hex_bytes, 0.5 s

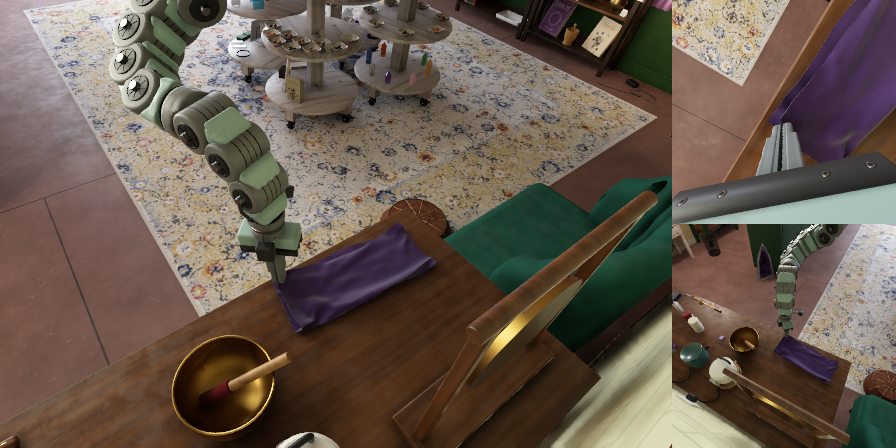R -85 727 517, 8 100 -1, 99 -8 -15, 2. Base. Camera 775, 4 74 68, 100 -5 0

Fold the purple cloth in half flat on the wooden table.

85F7BC7F06968017FBFFC800800800
